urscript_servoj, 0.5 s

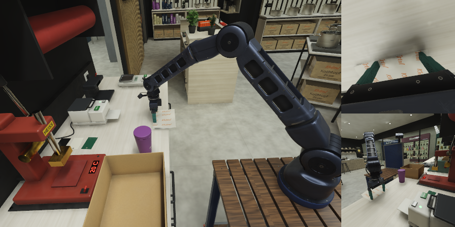R joints -50 44 5 85 -4 51 -33, 628 583 913, 0 0 -100, 100 -1 0, 108. Camera -317 486 1586, 82 0 -57, -2 -100 -3
servoj([-0.8802, 0.7600, 0.0856, 1.4837, -0.0721, 0.8978, -0.5765])
rq_move(5)

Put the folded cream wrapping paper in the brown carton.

servoj([-0.7951, 0.5814, 0.0993, 1.6917, 0.1408, 0.7012, -0.3655])
rq_move(33)
